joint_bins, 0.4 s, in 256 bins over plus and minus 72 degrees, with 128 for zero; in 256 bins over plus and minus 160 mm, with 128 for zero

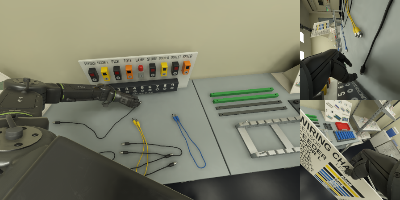R joints 41 113 -44 65 109 -71 -7, 288 -727 1273, -16 11 -98, 83 -52 -19, 0, tips 12 34 104, 17 43 105, 4 43 104, -11 41 102, -23 41 92. L joints 47 62 -89 79 -12 34 2, 492 273 897, 70 -25 -67, 30 95 -3, 14, tips 13 -21 104, 13 -58 106, 6 -37 62, -8 -34 56, -18 -33 50. Torso joints 874. Base. Head 23 54. Camera 119 27 1534, 53 23 -81, 39 -92 0

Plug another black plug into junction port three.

128 128 128 128 128 128 128 0 128 128 128 128 128 128 128 128 128 128 128 128 128 128 128 123 119 131 114 130 133 123 44 128 128 128 128 128 128 128 128 128 128 128 128 128 128 128 128 128 128 128 128 128
